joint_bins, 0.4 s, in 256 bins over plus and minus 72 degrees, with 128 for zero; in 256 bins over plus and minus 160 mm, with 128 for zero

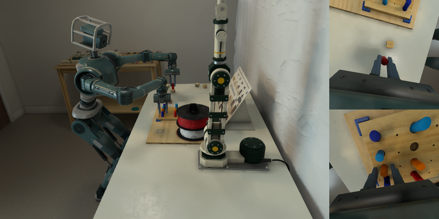R joints 83 35 -88 94 -95 89 -32, 485 -144 48, -1 -1 -100, 100 1 -1, 36. L joints 87 40 -80 84 -79 83 -46, 532 149 123, 1 -34 -94, -100 0 -1, 16. Torso joints 298. Base. Camera 692 -1630 786, -12 89 -44, 99 10 -6

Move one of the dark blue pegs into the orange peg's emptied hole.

136 120 129 125 135 133 133 83 129 128 126 128 129 127 128 1 128 128 128 128
